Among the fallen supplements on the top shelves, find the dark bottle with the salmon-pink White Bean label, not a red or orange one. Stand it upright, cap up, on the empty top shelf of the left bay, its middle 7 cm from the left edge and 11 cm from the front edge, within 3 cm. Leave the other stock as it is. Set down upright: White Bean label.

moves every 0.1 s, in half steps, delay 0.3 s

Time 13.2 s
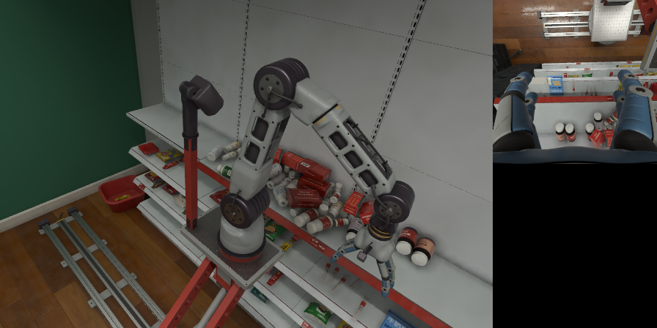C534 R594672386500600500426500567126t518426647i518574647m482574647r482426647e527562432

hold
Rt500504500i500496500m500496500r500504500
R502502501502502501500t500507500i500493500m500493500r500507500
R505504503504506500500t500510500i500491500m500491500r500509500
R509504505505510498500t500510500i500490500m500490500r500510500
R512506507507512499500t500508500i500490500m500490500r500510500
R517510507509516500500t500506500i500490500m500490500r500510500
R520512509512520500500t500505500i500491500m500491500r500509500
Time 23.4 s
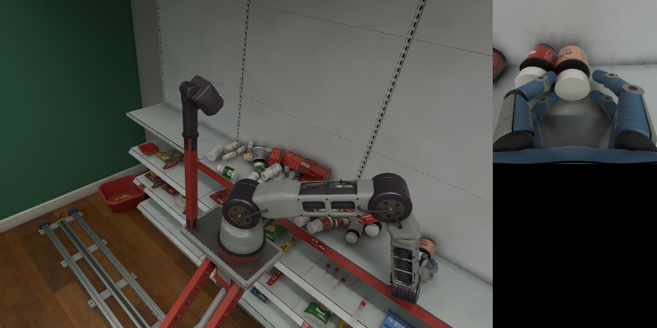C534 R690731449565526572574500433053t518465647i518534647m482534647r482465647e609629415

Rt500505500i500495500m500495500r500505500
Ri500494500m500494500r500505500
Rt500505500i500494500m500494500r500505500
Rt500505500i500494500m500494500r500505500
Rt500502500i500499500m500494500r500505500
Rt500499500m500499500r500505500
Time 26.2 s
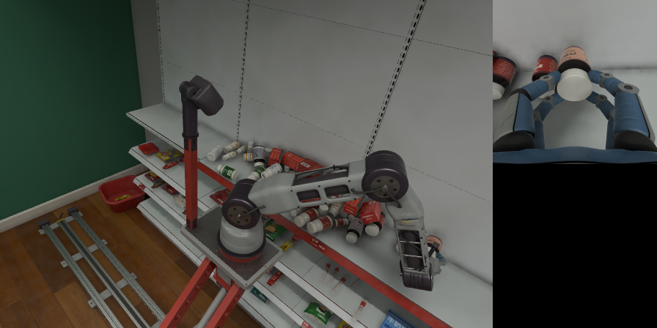C534 R687715442562539568574500433038t519473646i518527646m482524646r482475646e600611414

hold
hold
hold
R501496498500498500500
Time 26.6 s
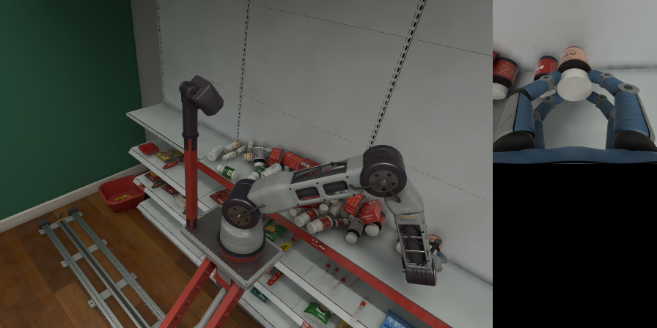C534 R687713441561542567574500433038t519473646i518527646m482524646r482475646e598608415

R501492498498496499500
R499484497498494499500
R496478498498492499500
R496470495496488498500
R496466495494484499500
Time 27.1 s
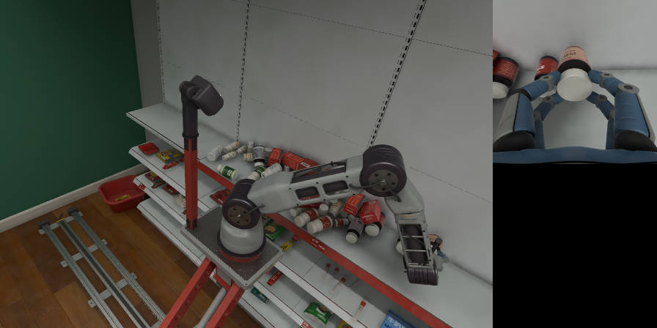C534 R687712441560543568575500434038t519473646i518527646m482524646r482475646e597608415

R493460496494480499500
R492454498494476499500
R489450499492474498500
R488446500489470499500
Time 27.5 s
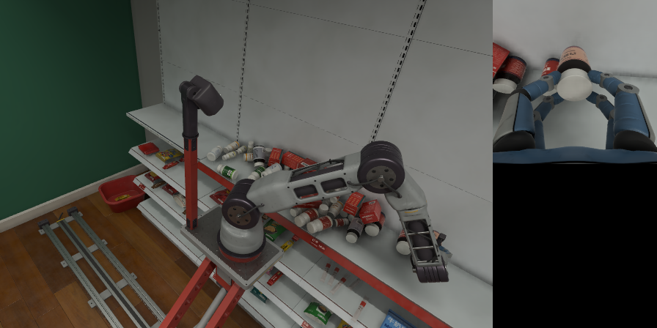C534 R685705441553545572581497442038t519473646i518527646m482524646r482475646e595605415

R486444501488468498500
R484446505487466495500
R480448507487466495500
R478452511489466496500
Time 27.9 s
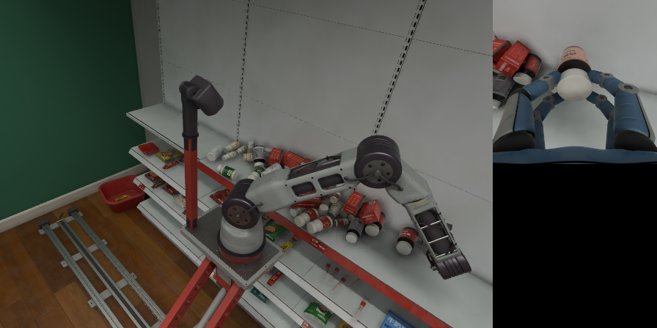C534 R683696441541549577590493457038t519473646i518527646m482524646r482475646e592601415

R477458513489468496500
R476460514487468495500
R475462516487466495500
R473466520487466495500
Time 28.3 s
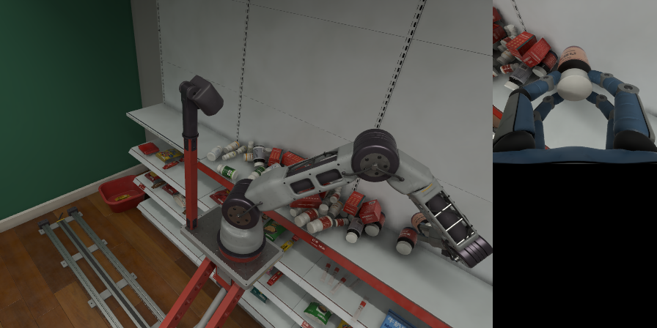C534 R678685442523556580597487481038t519473646i518527646m482524646r482475646e590597417

R471468523488468493500
R469468524488468493500
R468472526488468493500
R465474526489468492500
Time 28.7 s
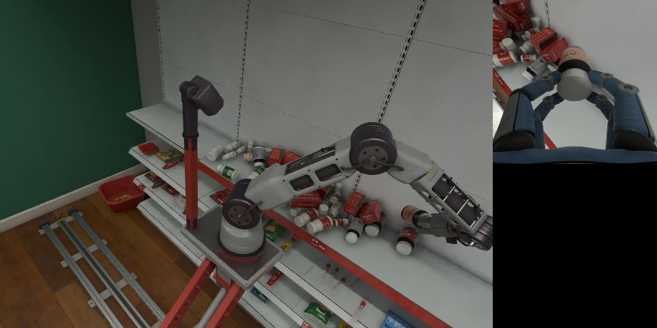C534 R672677446504564576598482510038t519473646i518527646m482524646r482475646e588595420

R463476530487468491500i501463484m501466485r501533486
R462480532487468491500
R460480535487468491500
R458480536487470491500
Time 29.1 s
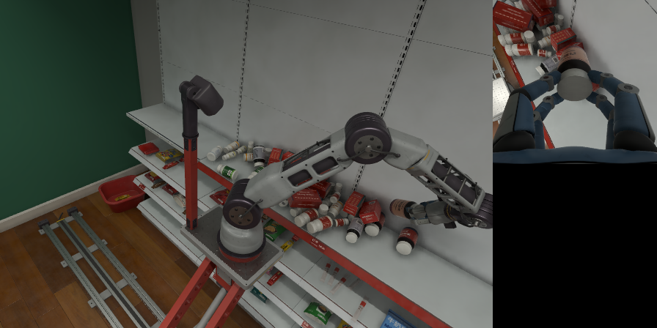C534 R665672451493570571593479531038t519473646i518527646m482524646r482475646e585590425

R456482540488470489500
R453484540490470490500
R454488543488470489500
R453488545488470489500
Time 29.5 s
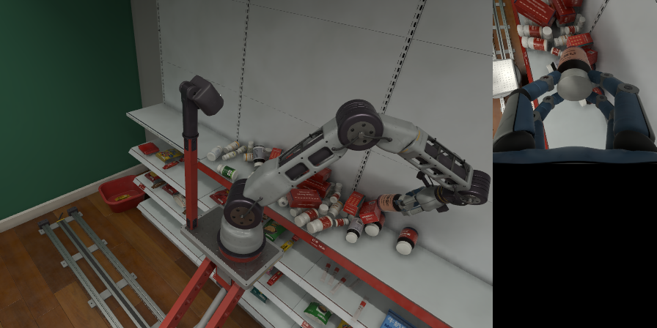C534 R655668459482579559580477555038t519473646i518527646m482524646r482475646e580585432

R450488546489468487500i501463484m501466486r501533486
R447490546489470487500i501463484m501466486r501533486
R444492549489470487500i501463484m501466486r501533486
R442492552489470487500i501463484m501467486r501533486
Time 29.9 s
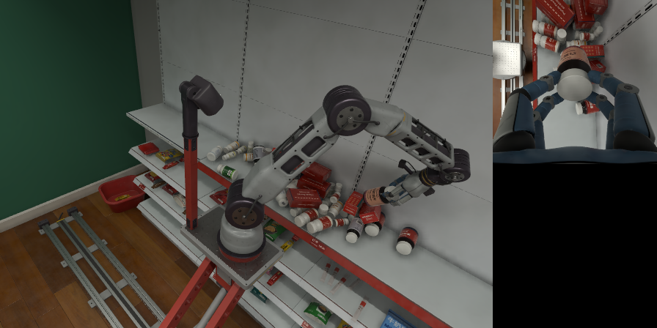C534 R645665468478585547563476574038t519473646i518527646m482524646r482475646e572579439

R441492554490470485500i501463484m501467486r501533486
R440492556492472486500i501463484m501467486r501533486
R437494557493472485500i501463484m501467486r501533486
R436496559491472484500i501463484m501467486r501533486
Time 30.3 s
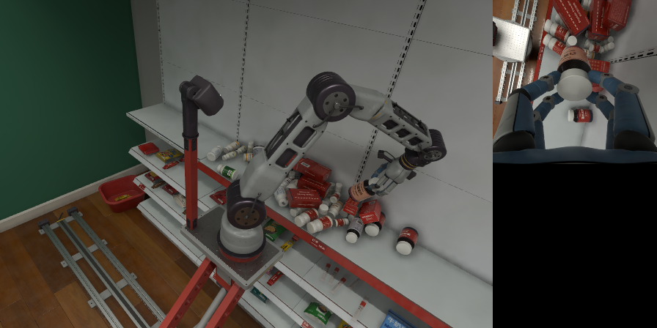C534 R633664478478591535543477588038t519473646i518527646m482524646r482475646e561573446

R432496561491472484500i501463484m501467486r501533486
R431498563493472485500i501463484m501467486r501533486
R429496564493472483500i501463484m501467486r501533486
R429496564493472483500i501463484m501467486r501533486
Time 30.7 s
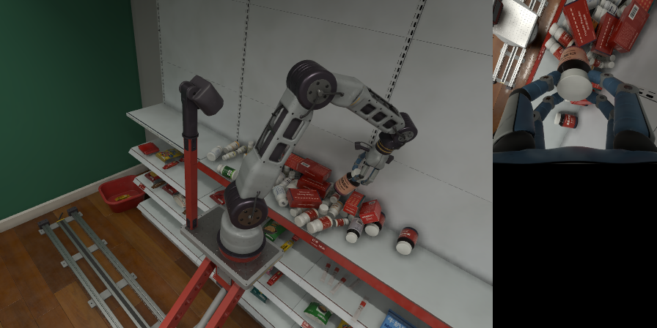C534 R622663489482595525523479595038t519473646i518527646m482524646r482475646e548567451

R425496566495472484500i501463484m501467486r501533486
R424498568495472484500i501463484m501467486r501533486
R422498567496472482500i501463484m501467486r501533486
R421498569496474482500i501463484m502467486r502533486
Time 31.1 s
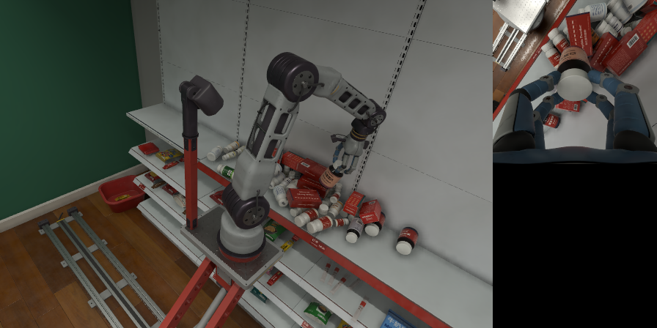C534 R605663504491598516498484599038t519473646i518527646m482524646r482475646e536564452

R421498566496474482500i502463484m502467486r502533486
R425500566498476483500i502463484m502467486r502533486
R431500560499478486500i502463484m502467486r502533486
R438498555500482488500i502463484m502467486r502533486
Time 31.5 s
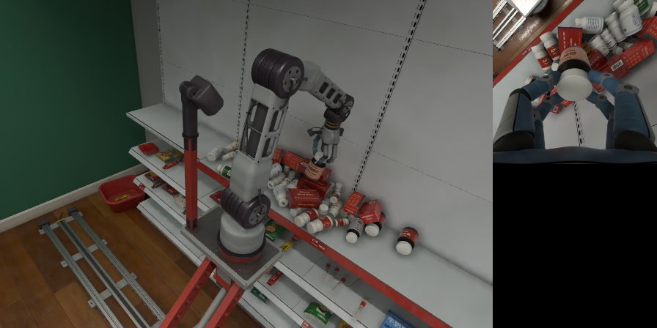C534 R589663518502599511477490597038t519473646i518527646m482524646r482475646e526562452

R446498545500484488500i502463484m502467486r502532486
R454498539500486491500i502463484m502467486r502532486
R462498532501488494500t499526489i502463483m502467485r502533486
R472500526500492496500i502463484m502467486r502533486
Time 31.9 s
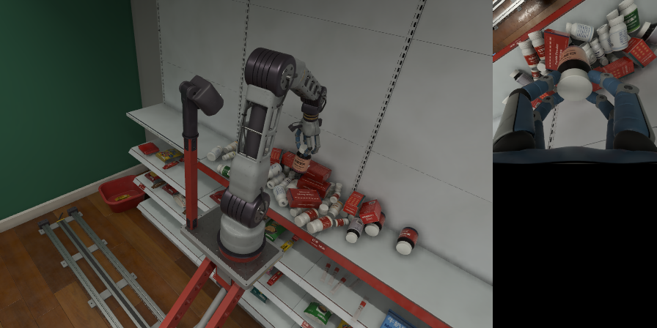C534 R577663529511599510463494593038t519473646i518527646m482524646r482475646e521562452

R481500517500494496500i502463484m502467486r502532486
R490500510i502463484m502467486r502532486
R494498503i502463484m502467486r502532486
Ri502463484m502467486r502532486
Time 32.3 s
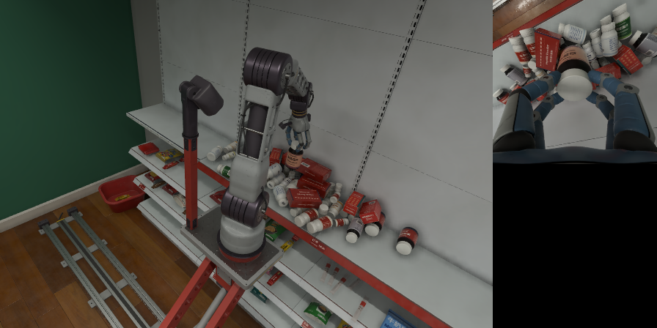C534 R568663537516598511454497589038t519473646i518527646m482524646r482475646e519562453

Ri502463484m502467486r502532486
R500500500i502463484m502467486r502532486
Ri502463484m502467486r502532486
Ri502463484m502467486r502532486 B500502500
Ri502463484m502467486r502532486 B500506500
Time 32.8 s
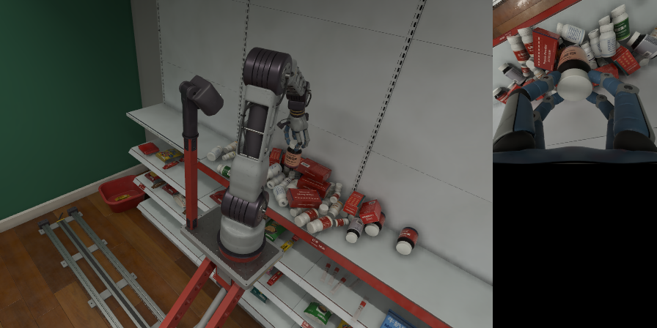C534 R567663538517598512453497588038t519473646i518527646m482524646r482475646e519562453

Ri502463484m502467486r502532486 B500510500
Ri502463484m502467486r502532486 B500514500
Ri502463484m502467486r502532486 B500519500
Ri502463484m502467486r502532486 B500523500
Ri502463484m502467486r502532486 B500527500
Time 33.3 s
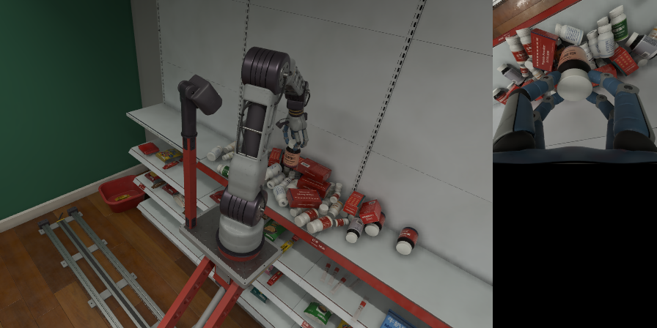C534 R565663539516598512453497588038t519473646i518527646m482524646r482475646e518562455

Ri502463484m502467486r502532486 B500530500
Ri502463484m502467486r502532486 B500535500
Ri502463484m502467486r502532486 B500538500
Ri502463484m502467486r502532486 B500542500
